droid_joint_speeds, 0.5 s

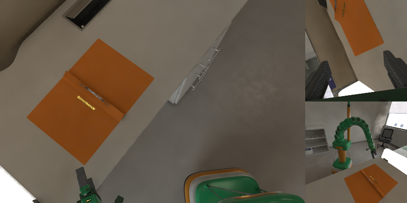R joints -68 17 -28 24 -58 14 62, 316 672 97, 86 32 -40, -40 -5 -91, 92. Camera 324 427 1032, 26 -4 -97, -12 -99 1

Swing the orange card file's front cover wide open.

[-0.06, -0.03, 0.03, 0.02, 0.04, -0.01, -0.08, 0.00]
